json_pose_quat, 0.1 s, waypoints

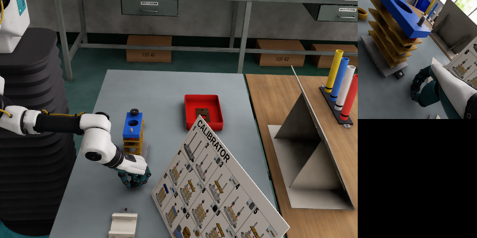R 450 -488 822, 0 0 -100, 94 33 0, 20, tips 15 30 124, 24 65 125, 7 64 125, -10 41 58, -21 40 53. Base. Camera 498 -1347 1683, 8 81 -58, 100 -8 3
{"arm": {"position": [0.450, -0.488, 0.822], "rotation": [0.001, -0.579, -0.815, -0.002], "gripper": 0.020, "thumb": [0.015, 0.030, 0.124], "index": [0.024, 0.065, 0.125], "middle": [0.007, 0.064, 0.125], "ring": [-0.010, 0.041, 0.058], "little": [-0.021, 0.040, 0.053]}, "base": [0.000, 0.000, 0.000]}

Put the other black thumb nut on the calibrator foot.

{"arm": {"position": [0.449, -0.487, 0.870], "rotation": [0.003, -0.578, -0.816, -0.002], "gripper": 0.005, "thumb": [0.017, 0.046, 0.119], "index": [0.022, 0.056, 0.123], "middle": [0.006, 0.057, 0.122], "ring": [-0.010, 0.042, 0.056], "little": [-0.021, 0.041, 0.051]}, "base": [0.000, 0.000, -0.001]}
